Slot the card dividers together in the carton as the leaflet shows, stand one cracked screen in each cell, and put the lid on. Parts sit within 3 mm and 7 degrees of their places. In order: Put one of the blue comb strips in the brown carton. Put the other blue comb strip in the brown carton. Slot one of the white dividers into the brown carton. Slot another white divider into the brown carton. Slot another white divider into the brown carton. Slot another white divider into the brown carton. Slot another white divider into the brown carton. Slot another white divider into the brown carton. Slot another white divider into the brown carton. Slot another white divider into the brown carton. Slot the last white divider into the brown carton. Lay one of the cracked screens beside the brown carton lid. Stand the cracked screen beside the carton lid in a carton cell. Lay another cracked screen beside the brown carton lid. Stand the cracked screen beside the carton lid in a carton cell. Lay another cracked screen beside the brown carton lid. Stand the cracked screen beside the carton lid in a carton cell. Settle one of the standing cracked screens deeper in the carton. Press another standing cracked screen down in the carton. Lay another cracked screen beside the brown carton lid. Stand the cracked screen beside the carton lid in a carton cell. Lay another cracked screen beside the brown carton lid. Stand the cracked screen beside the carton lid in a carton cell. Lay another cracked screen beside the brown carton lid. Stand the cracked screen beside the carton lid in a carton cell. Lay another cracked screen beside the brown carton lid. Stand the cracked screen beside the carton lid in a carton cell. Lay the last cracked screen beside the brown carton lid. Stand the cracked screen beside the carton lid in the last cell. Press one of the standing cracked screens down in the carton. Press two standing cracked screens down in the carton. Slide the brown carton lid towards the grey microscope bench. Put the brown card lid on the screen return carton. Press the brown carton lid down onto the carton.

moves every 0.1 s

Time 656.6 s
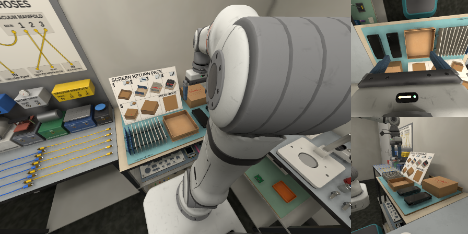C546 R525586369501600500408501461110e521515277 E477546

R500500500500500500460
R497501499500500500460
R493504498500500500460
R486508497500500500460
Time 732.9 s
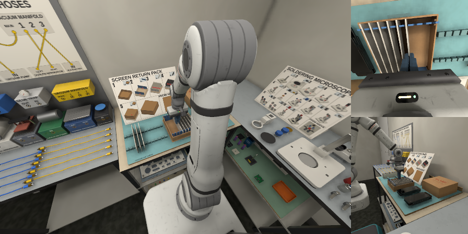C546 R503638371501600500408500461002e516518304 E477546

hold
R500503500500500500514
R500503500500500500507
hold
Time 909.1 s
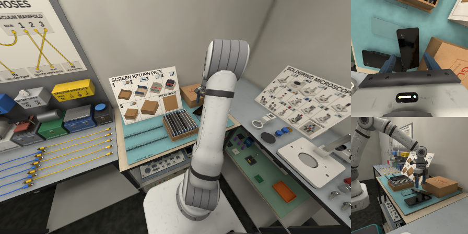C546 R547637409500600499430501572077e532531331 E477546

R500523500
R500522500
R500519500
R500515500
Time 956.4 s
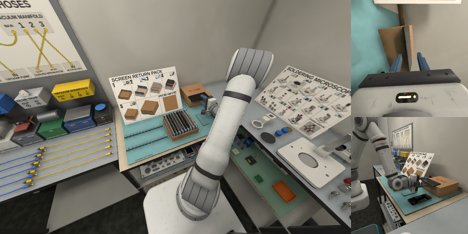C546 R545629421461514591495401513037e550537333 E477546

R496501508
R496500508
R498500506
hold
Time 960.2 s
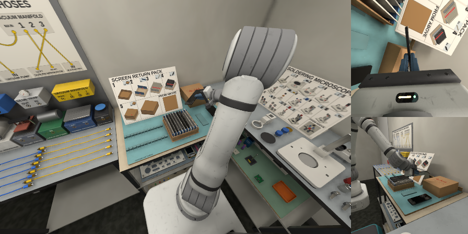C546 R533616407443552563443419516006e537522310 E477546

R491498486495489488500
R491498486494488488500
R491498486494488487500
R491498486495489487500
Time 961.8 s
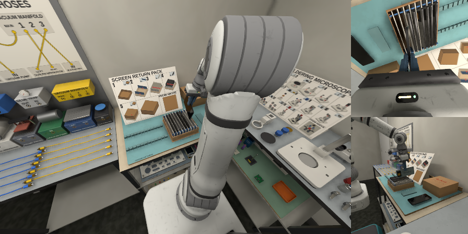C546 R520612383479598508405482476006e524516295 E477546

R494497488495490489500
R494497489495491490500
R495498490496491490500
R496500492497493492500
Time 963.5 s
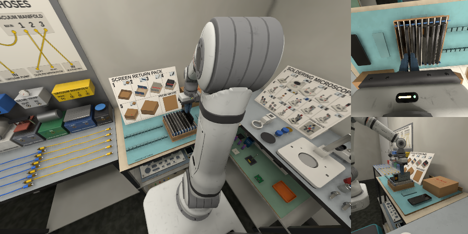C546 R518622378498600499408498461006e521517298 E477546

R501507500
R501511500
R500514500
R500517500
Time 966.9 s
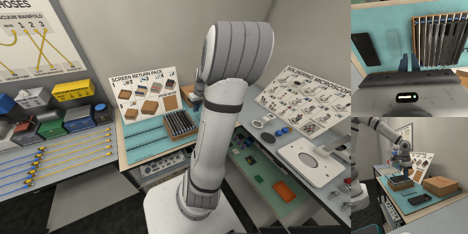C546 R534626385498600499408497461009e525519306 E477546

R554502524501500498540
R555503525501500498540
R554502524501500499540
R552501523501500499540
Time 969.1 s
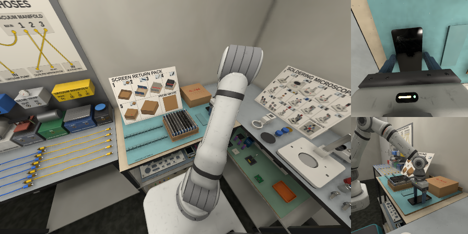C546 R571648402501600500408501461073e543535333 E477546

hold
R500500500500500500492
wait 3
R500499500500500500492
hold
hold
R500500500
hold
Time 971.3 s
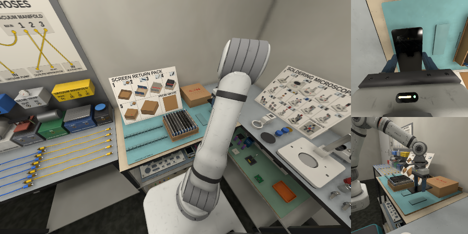C546 R571629403501600500408501462067e540529326 E477546

R496484504500507500500
R494492506500510500500
R492498507500512500500
R491500507500514500500
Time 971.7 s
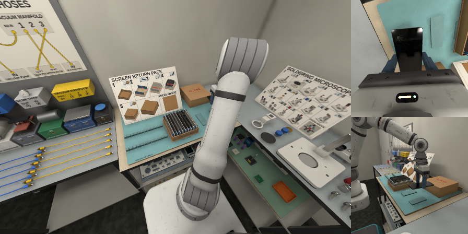C546 R568626405501600500403501476067e539529325 E477546

R490500508500515500500
R489500510500516501500
R489500511500517501500
R489500510500518500500
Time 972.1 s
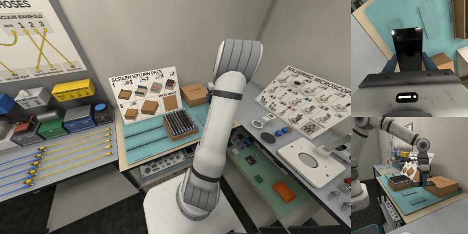C546 R563626409500600500400500499067e538530328 E477546

R489500509500518500500
R489499509500517500500
R489500510500517500500
R489500510500517500500
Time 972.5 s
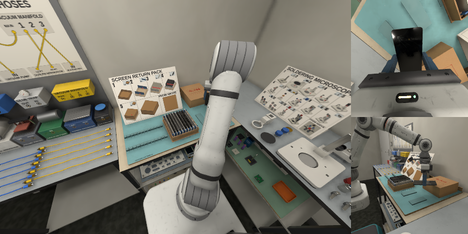C546 R559626413501600499403501524067e536531330 E477546

R489500510500518500500
R489500510500518500500
R489500510501517500500
R490500510501517500500
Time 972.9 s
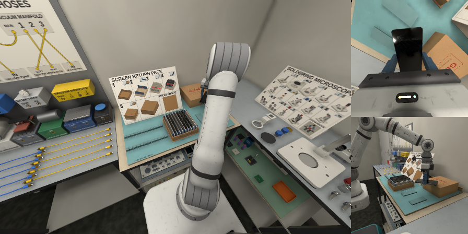C546 R555626416501600499411501545067e535533333 E477546

R489500510500517500500
R488500510500518500500
R489500510500518500500
R489499509500517501500
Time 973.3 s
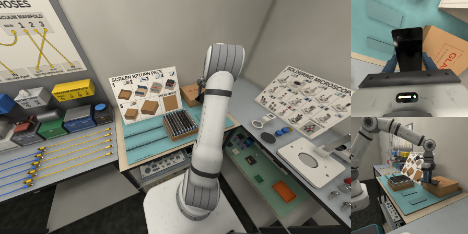C546 R550626421501600499425501566067e533534336 E477546

R489499510500517501500
R490500509500516500500
R491500508500515500500
R491500508500514500500
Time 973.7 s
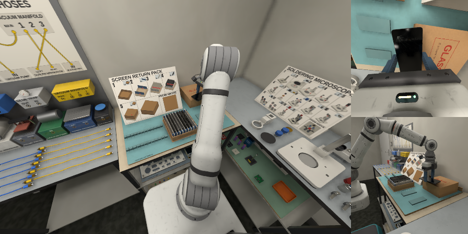C546 R545626425500600499445501583067e532536339 E477546

R492500507500512500500
R493499506501510500500
R495499505501509500500
R496500504500508500500
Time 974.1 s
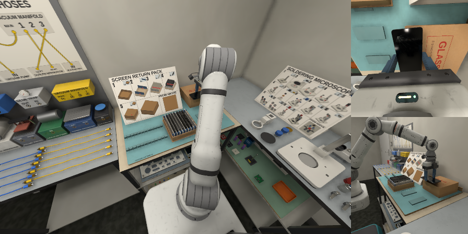C546 R542626428500600500457500590067e531537340 E477546

R497506502500505500500
R498509501500502500500
R499510500500501500500
R500508501
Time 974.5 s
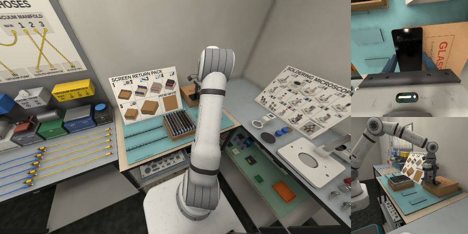C546 R542629428500600499461501592067e530539342 E477546

R500507500
R500505500
hold
hold
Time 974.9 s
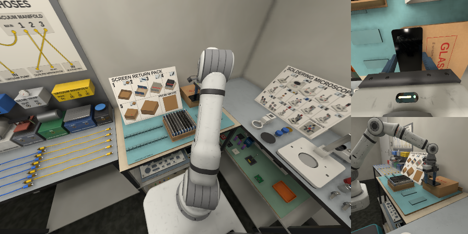C546 R542632428500600499461501592067e530539343 E477546

hold
hold
R500500500500500500514
R500500500500500500510
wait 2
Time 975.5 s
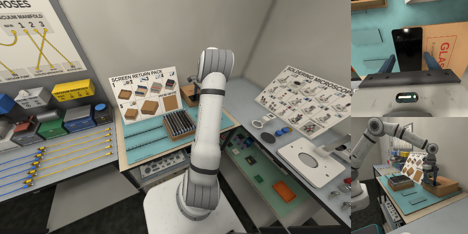C546 R542632428500600499461501592080e530539343 E477546

hold
hold
R500497499502500501500
R500495499504500502500
R501492498507500503500
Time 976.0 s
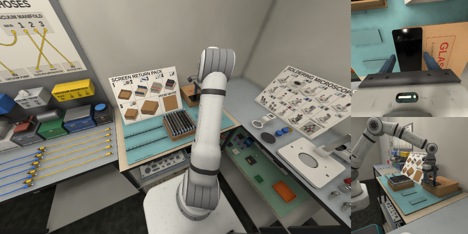C546 R542631428499600501461499592077e531538341 E477546

R502492498510500504500
R502494497513500505500
R502496495515500506500
R502498494515500507500
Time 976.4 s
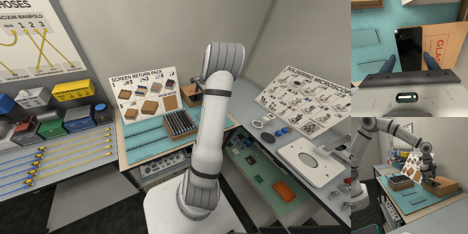C546 R542629427492598519461479590077e532532333 E477546

R503497494516500507500
R502498494516500507500
R502498494516500507500
R502499495516500507500
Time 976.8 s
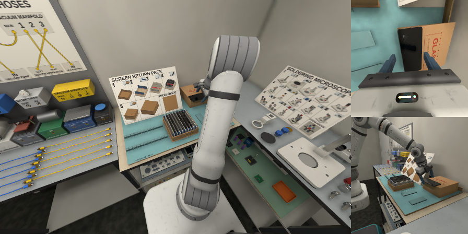C546 R543628425483591538464459584077e534527324 E477546

R502500496516500507500
R502501496515500506500
R502501496515500506500
R502500496516500507500
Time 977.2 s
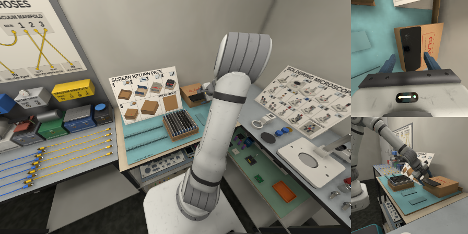C546 R544628422474577558470436571077e536525320 E477546

R502500496516500507500
R502500497516500507500
R501501498516500507492
R501501498517500506500
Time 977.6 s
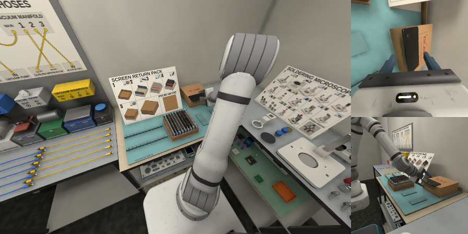C546 R545629421467559574477419555077e539526320 E477546

R501500498517500506500
R501500498516500507492
R501501499516500507492
R501501500516500507492
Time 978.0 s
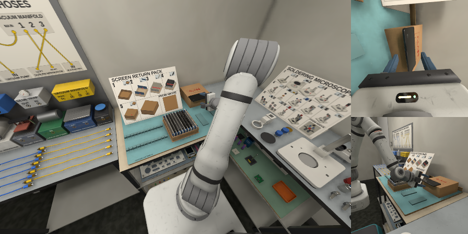C546 R545629420463537585486407535061e544530325 E477546

R500501500516500506492
R501501500514500505492
R500501500512500505492
R498500503508500504492
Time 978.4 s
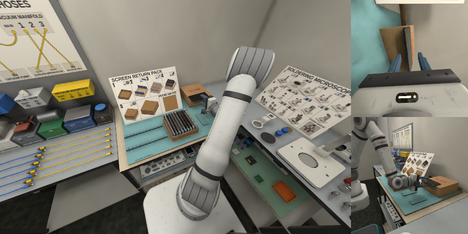C546 R545629420461517591493401515045e550536332 E477546

R497501505505500502492
R496501507502500501493
R496501508
hold
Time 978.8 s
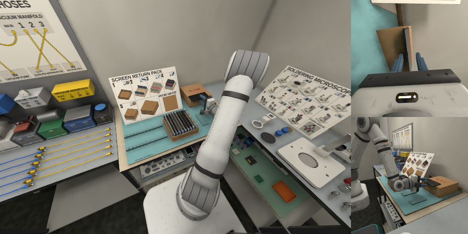C546 R544630423461512591495401511035e550538335 E477546

R499500502
hold
hold
R500499500500500500465
hold
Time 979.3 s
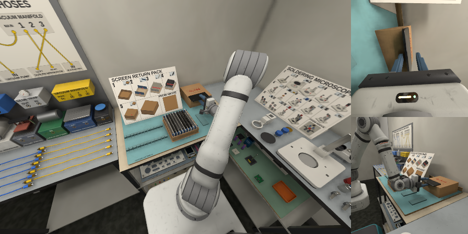C546 R544630423461512591495401511035e550538336 E477546

hold
hold
R500500500
hold
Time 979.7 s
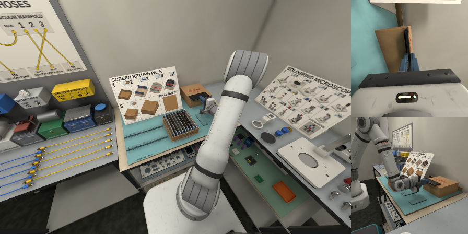C546 R544630423461512591495401511006e550538335 E477546

hold
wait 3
R500497500
R501494500
R501490499
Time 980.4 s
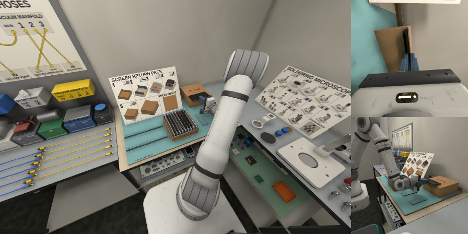C546 R544629423461512591495401511006e550538335 E477546

R501488498
R501484498
R501481498
R499479496500498498500
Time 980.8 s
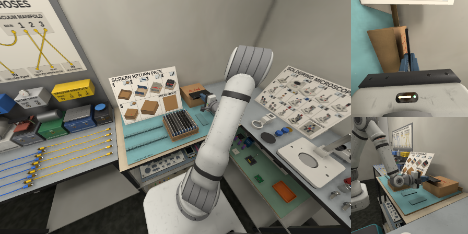C546 R544624423461512591495401511006e548534330 E477546

R497480494499496496500
R495486493498494494500
R494493491497493492500
R492498490496491490500
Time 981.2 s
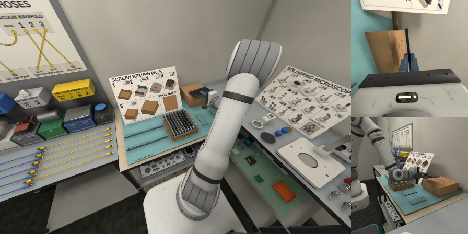C546 R542617420455518588486402513006e545529323 E477546

R491498488495490488500
R491498488495489487500
R491498487495489487500
R491499487494488488500
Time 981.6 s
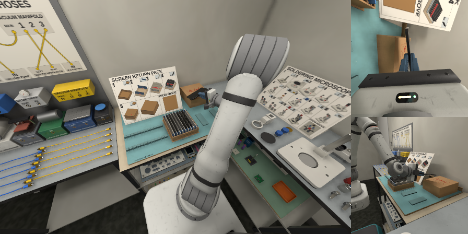C546 R539617415447533579467407517006e542525317 E477546

R490498487494488488500
R491498487495488487500
R491498486495489487500
R492498486495489487500
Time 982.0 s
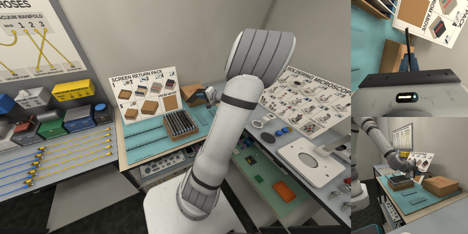C546 R535616409443548566448416516006e539522312 E477546

R492498487495489487500
R492498487495488487500
R492499486494488487500
R492498486495489487500
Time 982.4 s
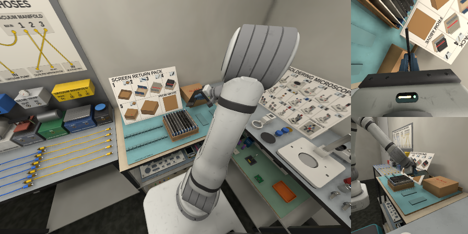C546 R532615404443562555433427513006e535520307 E477546

R493498486495489488500
R492498486495489488500
R493498486494488487500
R493498486495488487500
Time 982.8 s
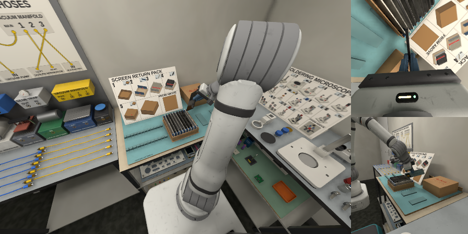C546 R529615398449577539418443505006e531519303 E477546

R493497486495489487500
R493498487495489487500
R494497487494489487500
R494497487494488487500
